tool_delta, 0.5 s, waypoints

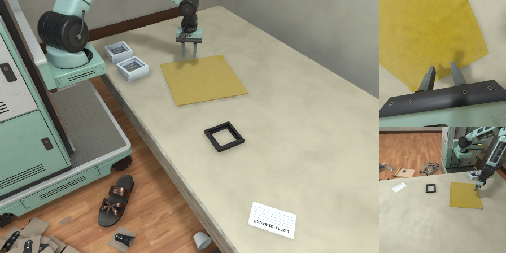R -4 705 1145, 0 100 0, -100 0 9, 38. Camera 781, 0 72 70, 100 0 0

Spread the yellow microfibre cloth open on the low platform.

R466459503499500427500
